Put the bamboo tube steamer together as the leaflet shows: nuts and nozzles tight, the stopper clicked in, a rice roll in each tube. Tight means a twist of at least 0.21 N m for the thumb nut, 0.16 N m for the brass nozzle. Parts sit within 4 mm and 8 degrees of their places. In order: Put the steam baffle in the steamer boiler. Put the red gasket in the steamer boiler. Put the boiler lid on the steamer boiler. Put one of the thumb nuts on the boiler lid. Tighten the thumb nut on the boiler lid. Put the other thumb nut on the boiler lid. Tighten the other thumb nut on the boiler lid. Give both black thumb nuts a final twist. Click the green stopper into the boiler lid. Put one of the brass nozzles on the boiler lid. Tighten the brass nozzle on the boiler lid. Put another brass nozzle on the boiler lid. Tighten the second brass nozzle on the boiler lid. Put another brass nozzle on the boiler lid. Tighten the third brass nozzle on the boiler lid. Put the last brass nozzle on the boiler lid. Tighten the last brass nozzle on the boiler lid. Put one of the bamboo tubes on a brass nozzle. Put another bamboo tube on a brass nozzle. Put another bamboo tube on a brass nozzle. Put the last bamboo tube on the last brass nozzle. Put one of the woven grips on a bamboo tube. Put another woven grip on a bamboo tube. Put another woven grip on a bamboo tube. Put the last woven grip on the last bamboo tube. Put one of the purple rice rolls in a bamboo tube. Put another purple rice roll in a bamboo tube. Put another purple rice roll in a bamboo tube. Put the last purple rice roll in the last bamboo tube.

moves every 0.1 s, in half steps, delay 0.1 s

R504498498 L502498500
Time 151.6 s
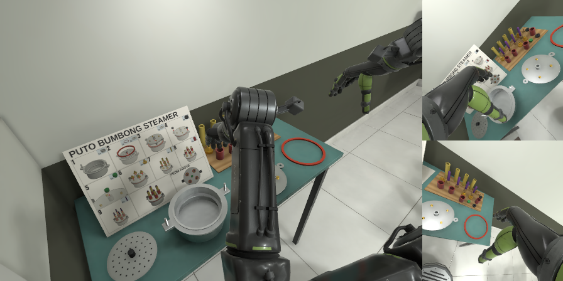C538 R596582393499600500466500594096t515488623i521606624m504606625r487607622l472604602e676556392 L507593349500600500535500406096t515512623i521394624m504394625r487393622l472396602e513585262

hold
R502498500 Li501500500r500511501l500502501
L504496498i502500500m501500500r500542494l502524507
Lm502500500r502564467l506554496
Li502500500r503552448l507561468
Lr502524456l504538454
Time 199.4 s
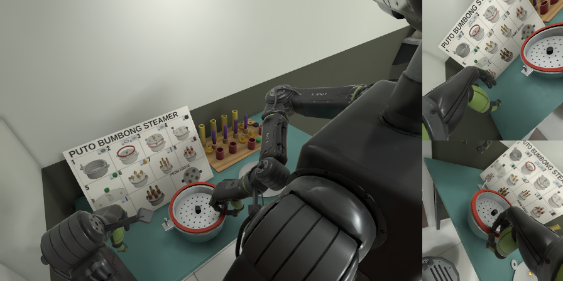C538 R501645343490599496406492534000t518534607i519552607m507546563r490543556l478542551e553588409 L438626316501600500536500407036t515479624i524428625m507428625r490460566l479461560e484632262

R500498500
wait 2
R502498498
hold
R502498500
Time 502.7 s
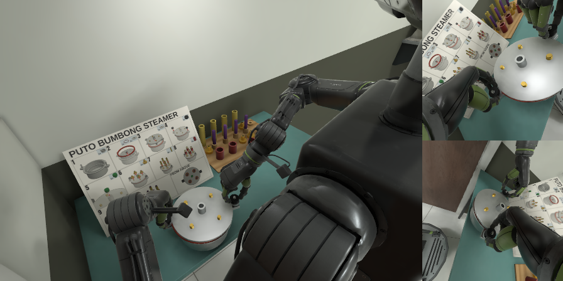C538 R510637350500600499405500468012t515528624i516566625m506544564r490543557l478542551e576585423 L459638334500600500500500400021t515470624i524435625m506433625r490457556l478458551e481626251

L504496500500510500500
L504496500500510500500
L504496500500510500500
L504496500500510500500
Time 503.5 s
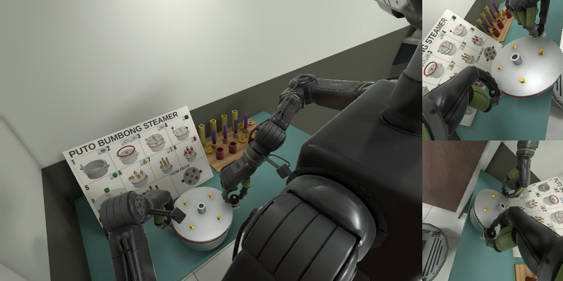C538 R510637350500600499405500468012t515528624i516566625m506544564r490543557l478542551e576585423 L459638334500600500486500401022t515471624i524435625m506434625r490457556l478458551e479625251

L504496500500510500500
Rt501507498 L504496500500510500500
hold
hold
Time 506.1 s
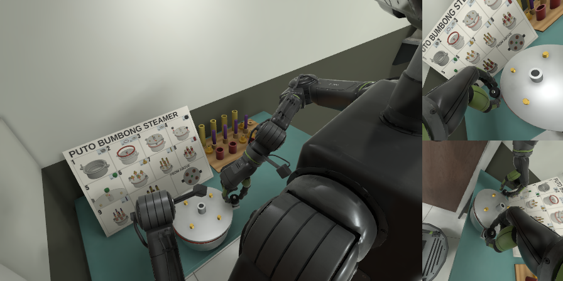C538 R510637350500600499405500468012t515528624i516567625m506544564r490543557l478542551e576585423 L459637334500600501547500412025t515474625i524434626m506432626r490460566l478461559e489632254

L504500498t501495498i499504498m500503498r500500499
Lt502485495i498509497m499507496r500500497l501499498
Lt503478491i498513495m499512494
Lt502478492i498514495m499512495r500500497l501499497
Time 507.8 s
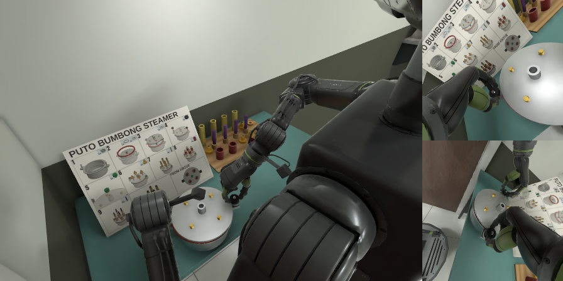C538 R510637350500600499405500468012t516528624i516566625m506545564r490543557l478542551e575585423 L459637335500600500539500408021t516471624i524436626m506434625r490458557l478458551e488631253

L504498498500510500500
L504498500498510500500
L504498500498510500500
L504498498500508500500t498476492m500512496
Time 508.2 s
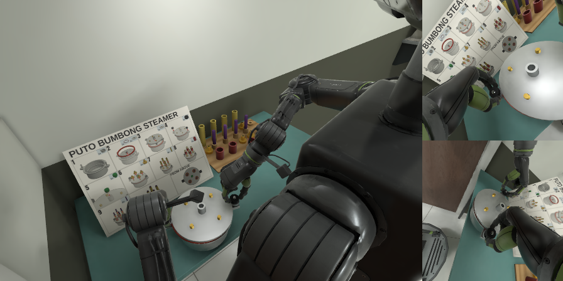C538 R510637350500600499405500468012t516528624i516566625m506544564r490543557l478542551e575585423 L459637335500600500533500405021t517471624i524436626m506435625r490458556l478458551e486630252

L504498498500506500500
L504498498500506500500
hold
L504498498500504500500
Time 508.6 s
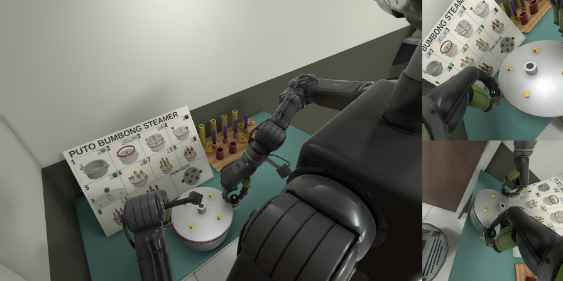C538 R510637350500600499405500468012t516528624i516566625m506545564r490543557l478542551e575585423 L459637335500600500529500404021t517471624i524436626m506435626r490458556l478458551e486630252

L506498498500504500500t497476492
L506498498500504500500
L504498500500506500500
hold
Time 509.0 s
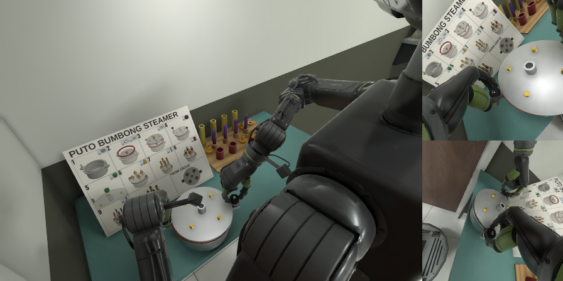C538 R510637350500600499405500468012t516528624i516566625m506544564r490543557l478542551e575585423 L459637335500600501527501404021t516471624i524436626m506435626r490458556l478458551e486629251

L504498498498504500500t496476491
L504498498498504500500
L504500498500506500500
L504498498
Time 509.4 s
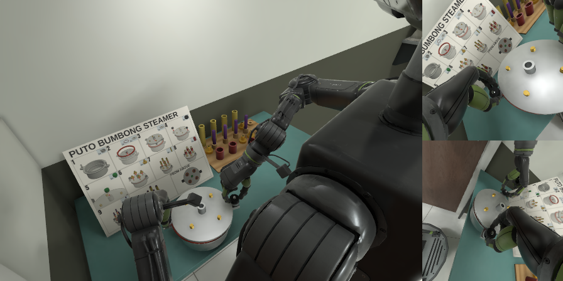C538 R510637351500600499405500468012t516528624i516567625m506544564r490543557l478542551e575585423 L459637335500600500525500403021t516471624i524436626m506435626r490458556l478458551e485629252

L504498498500504500500
L504498498500504500500
L504498498500504500500
L504498498498506500500
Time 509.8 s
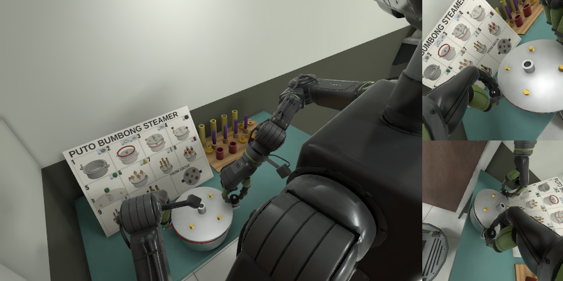C538 R510637350500600499405500468012t516528624i516566625m506544564r490543557l478542551e575585423 L459637335500600501523501403021t516471624i524436626m506434626r490458556l478458551e485629251

hold
L504498498500504500500t496477492i498514495
L504498498500504500500
L504498498500504500500
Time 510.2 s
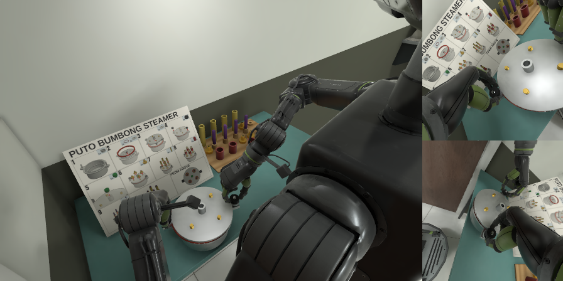C538 R510637350500600499405500468012t516528624i516566625m506545564r490543557l478542551e575585423 L459637335500600501520501402021t515471624i524436626m506434626r490458556l478458551e484628251

L504498500500506500500
hold
L504498498500506500500
L504498498500508500500
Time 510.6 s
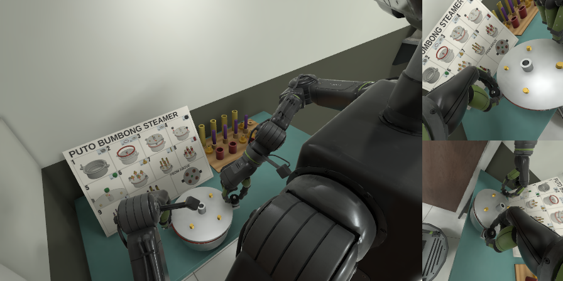C538 R510637350500600499405500468012t516528624i516566625m506545564r490543557l478542551e575585423 L459637335500600501518501402021t515471624i525436626m506434626r490458556l478458551e484628251

L504500498498510500500
L504500498498510500500
L504498498500510500500
L504498498500510500500
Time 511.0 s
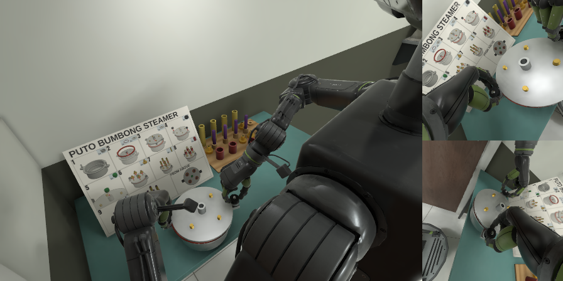C538 R510637351500600499405500468012t516528624i516567625m506545564r490543557l478542551e575585423 L459637335500600500512500401021t515471624i525436626m506434626r490458556l478458551e483627250

L504498498500512500500
L504498500500512500500
L504498500500512500500
L504498500500512500500
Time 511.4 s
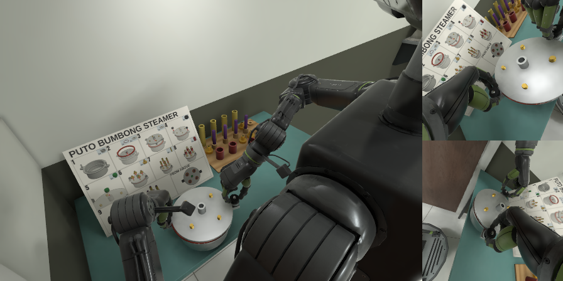C538 R510637350500600499405500468012t516528624i516566625m506544564r490543557l478542551e575585423 L459637335500600500505500400021t515471624i525436626m506435626r490458556l478458551e482627250

L504498498500510500500
L504498498500508500500
L504498498498506498500
L504498498498506498500
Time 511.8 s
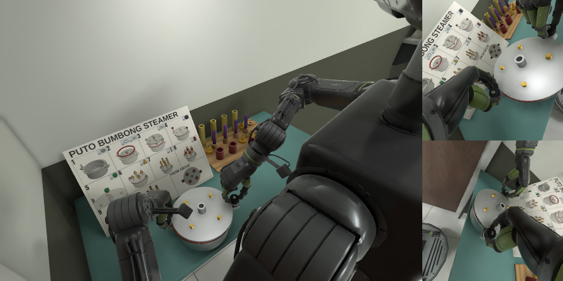C538 R510637350500600499405500468012t516528624i516567625m506545564r490543557l478542551e576585423 L459637335500600501499501400021t515471624i525436626m506434626r490458556l478458551e481626250

hold
L504498498500504500500
L504498498500506500500
hold
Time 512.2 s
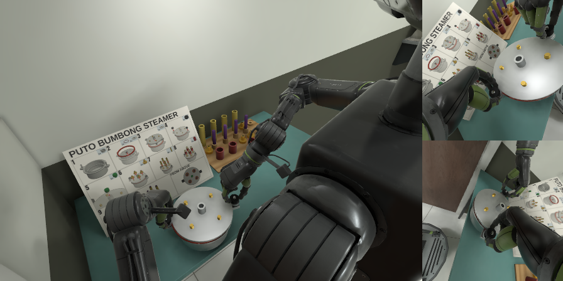C538 R510637350500600499405500468012t516528624i516566625m506545564r490543557l478542551e575585423 L459637335500600500497500400021t515471624i525436626m506434626r490458556l478458551e480625250

L504498498500504500500
L504498498500506500500
hold
L502498498500504500500
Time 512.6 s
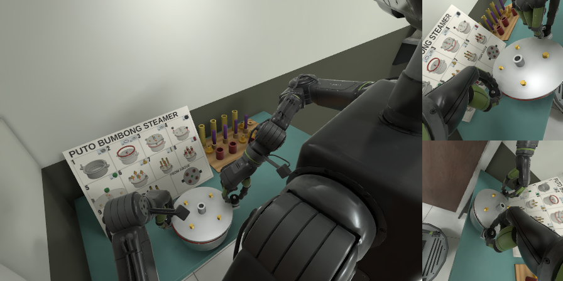C538 R510637350500600499405500468012t516528624i516566625m506545564r490543557l478542551e575585423 L459637335500600500494500400021t515471624i525436626m506434626r490458556l478458551e480625250

L502498498500506500500
L502498500500508500500
L502498500498510502500
L502498498500510502500
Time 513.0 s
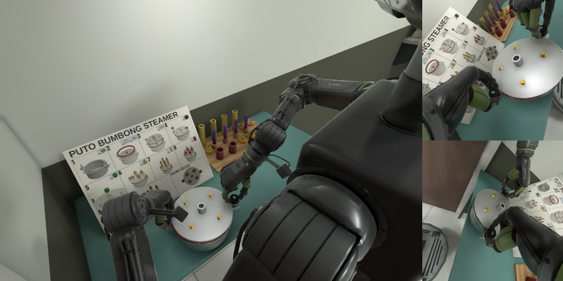C538 R510637350500600499405500468012t516528624i516566625m506545564r490543557l478542551e575585423 L459637335501600500491500400020t515471624i525437625m506434626r490458556l478458551e479625250

L502498498500510500500e498500506
L502498500500510500500t495477491i497512496m500513494
L502498500500510500500
L500498498500508500500
